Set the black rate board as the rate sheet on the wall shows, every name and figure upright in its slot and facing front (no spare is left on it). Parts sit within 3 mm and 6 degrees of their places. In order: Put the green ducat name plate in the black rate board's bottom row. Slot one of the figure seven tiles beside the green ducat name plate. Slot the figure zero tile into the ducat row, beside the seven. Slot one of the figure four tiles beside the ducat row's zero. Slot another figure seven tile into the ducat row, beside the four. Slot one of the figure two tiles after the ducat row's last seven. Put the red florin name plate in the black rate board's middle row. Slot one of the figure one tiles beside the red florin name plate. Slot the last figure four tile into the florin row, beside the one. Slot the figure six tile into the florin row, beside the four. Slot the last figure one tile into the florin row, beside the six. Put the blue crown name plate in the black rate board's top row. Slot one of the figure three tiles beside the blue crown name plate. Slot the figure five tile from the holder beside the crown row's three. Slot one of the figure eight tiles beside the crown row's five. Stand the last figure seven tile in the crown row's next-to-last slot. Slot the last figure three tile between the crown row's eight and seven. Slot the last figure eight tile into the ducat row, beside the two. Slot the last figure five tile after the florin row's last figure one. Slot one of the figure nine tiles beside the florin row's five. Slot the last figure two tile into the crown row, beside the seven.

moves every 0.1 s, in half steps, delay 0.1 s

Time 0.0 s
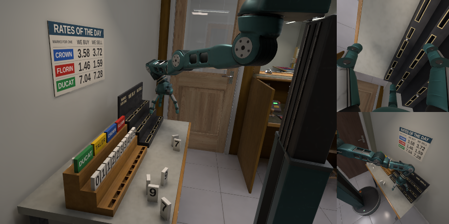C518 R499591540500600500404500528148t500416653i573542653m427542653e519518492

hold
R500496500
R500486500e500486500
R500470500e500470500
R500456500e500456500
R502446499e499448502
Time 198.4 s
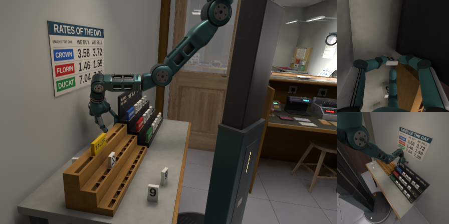C518 R436604489534593510582475449033t500475653i522513653m478512653e495534486

hold
hold
R498500500
R498500500
hold
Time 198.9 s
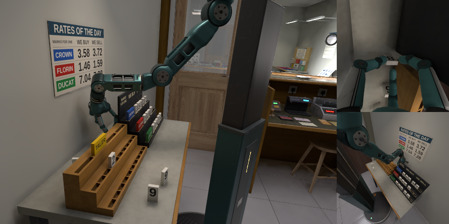C518 R436604489534594510582476449033t500475653i522513653m478512653e495534486

hold
R500520498
R500536498
R500538498
R498526498
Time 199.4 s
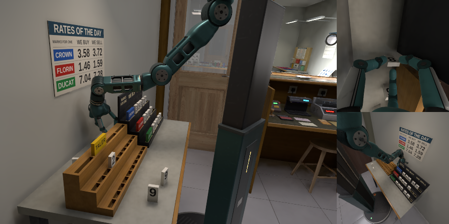C518 R436608489534593510582476449033t500475653i522513653m478512653e493533485

R498512500
hold
hold
hold
hold
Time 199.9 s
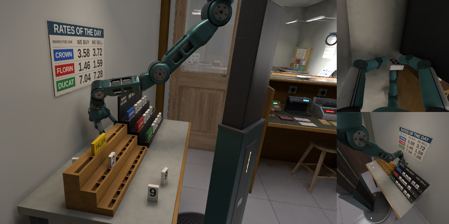C518 R435611489534594510582476449033t500475653i522513653m478512653e492532485

hold
R502500498
hold
R502500500
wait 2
Rt500507500i495497500m505497500
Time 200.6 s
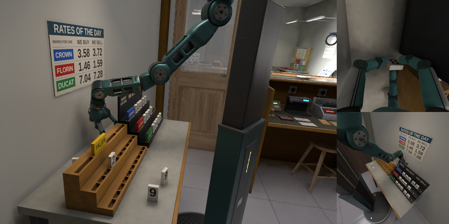C518 R436611489534594510582476449033t500475653i522513653m478512653e492532485

Rt500512500i490494500m510494500
Rt500511500i489494500m511494500
Rt500504498i494497498m505497498
Rt500507496i491495495m509495495
Rt500508495i489494493m511494493
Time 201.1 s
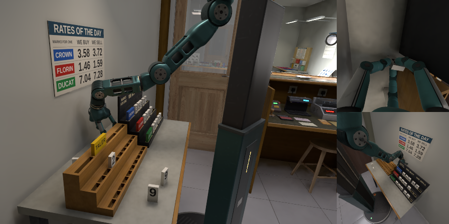C518 R436611489534594510582476449013t500486652i513508653m487508653e492532485

R500490500t500507497
R498474498
R496462510500502508500i492495496
R493454532500504516500
R493448566501508524500
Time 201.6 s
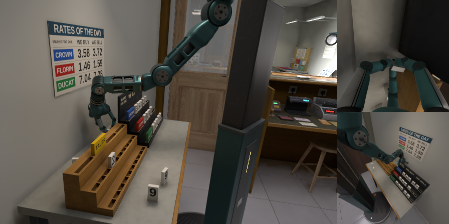C518 R435606490530595510583479448010t500488651i512507651m487507652e495534486

R494440600501514528500
R499438624499522528500
R503436630496526520500
R507440632494530512500
R509444634492532506500
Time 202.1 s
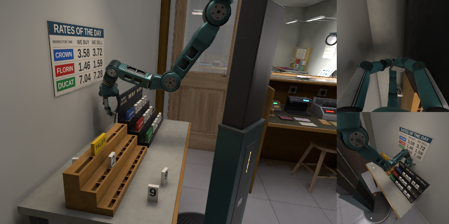C518 R434590517510599505576495435010t500488651i512507651m487507652e506542497

R511446636490534502500
R515446636490534498500
R519450634490536496500
R519452628490536498500
R521452624492536498500
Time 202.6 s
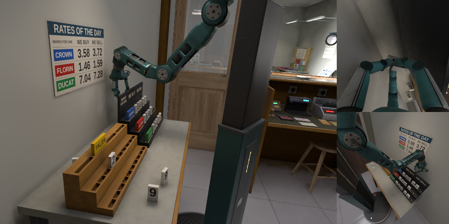C518 R437576552509599492551489415010t500488651i512507651m487507652e500536514

R527450621492538498500
R535452623492540498500
R543456629492540500500
R553464625492542500500
R565472619490544500500
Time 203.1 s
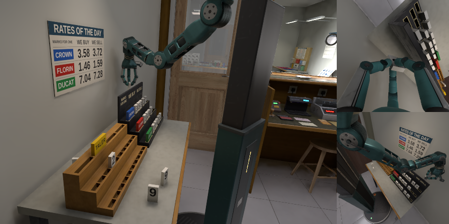C518 R446565584505598481519481404010t500488651i512507651m487507652e496523536

R574490596490546500500i491496496
R586510566490544502500i491496496
R595534528490544502500i491496496
R600554494492544502500i491497495m511494494
R603568466492542500500i491497495
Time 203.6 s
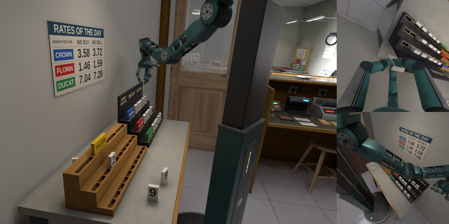C518 R467567602493596471480471406010t500488651i512507652m487507652e505517550

R605574446492538500500i491497495
R601578434492534502500i491497496
R594582426492532504500i491497496
R582584430492530504500i491497496
R569588440494526504500i491497496
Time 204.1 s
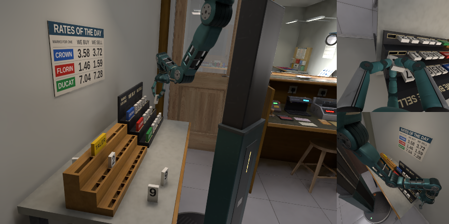C518 R493587586481593470452464420010t500488651i512507651m487507652e525540536

R545580459496518502500i491497496
R520566480496510500500i491497496
R504542494i491497496
R500520498i490496495
Rt500504498i489496494
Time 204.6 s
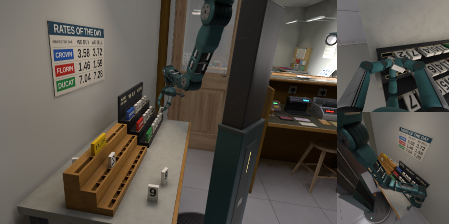C518 R500603579475592469443461428010t500489651i512507652m488507651e533547525

Ri489496495
Ri489497495
R502500500i489497495
R502500508500496498500i489497494
R502500514504486496500i489497494
